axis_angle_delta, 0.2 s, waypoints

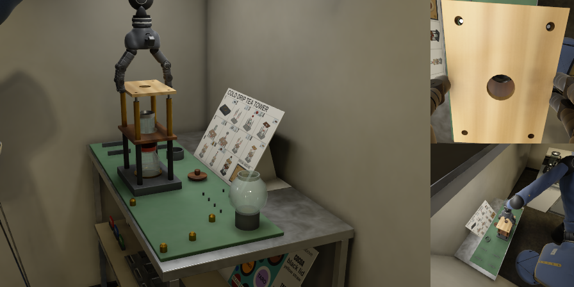R 648 -59 345, 0 0 -100, -98 -18 0, 134, tips 0 -80 177, 15 76 178, -15 76 179. Base. Camera 482 -1605 643, 24 92 -31, 97 -25 1

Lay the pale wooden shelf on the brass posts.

position: 0.0 0.0 -0.1; gripper: 11.9; thumb: 0.0 2.1 0.3; index: 0.0 -1.7 0.2; middle: 0.0 -1.5 0.2
